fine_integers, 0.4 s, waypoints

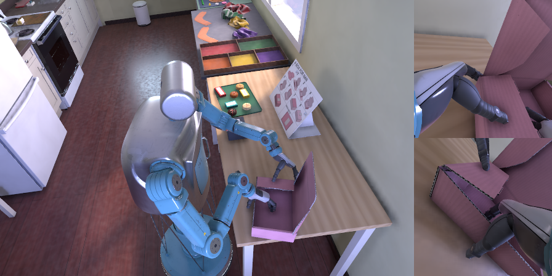R 380 -43 18, -4 -6 -100, 100 -1 -4, 90, tips 14 -5 125, 20 98 126, 2 102 124. L 501 60 76, -13 -80 -58, -96 -4 28, 96, tips 26 15 121, 21 -105 124, 4 -106 125. Base. Camera 314 -747 1166, -14 70 -70, 99 10 -9
38043,-4318,1784,22232,21990,-1079,8983,1383,-466,12465,1971,9828,12639,222,10204,12408,50122,5974,7608,17373,-14390,5846,9600,2564,1497,12142,2103,-10506,12442,446,-10612,12535,0,0,0

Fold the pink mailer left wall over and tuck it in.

37836,-4282,827,22329,22217,-1667,8480,1534,-208,12526,2071,10000,12550,458,10035,12543,50132,5846,7291,17467,-14385,5793,8979,2021,669,12344,2101,-10694,12446,448,-10627,12534,1,-13,-7
